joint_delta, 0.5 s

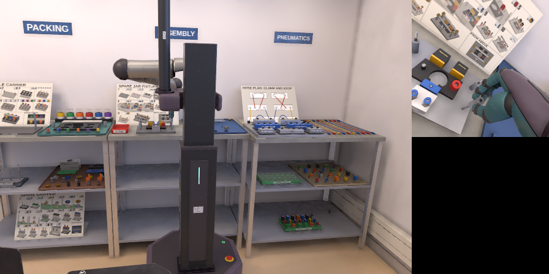R joints -84 92 -68 133 144 56 -68, 426 102 104, 2 2 -100, 100 1 2, 7, tips 14 35 125, 24 55 126, 6 58 125, -10 42 56, -22 42 51. Torso joints 836. Base. Camera -1489 186 472, 96 -15 -25, -15 -99 3

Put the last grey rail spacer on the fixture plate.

R500532536484549493494493t503510498i498493497m500497499r500500501l500500500 B500500500
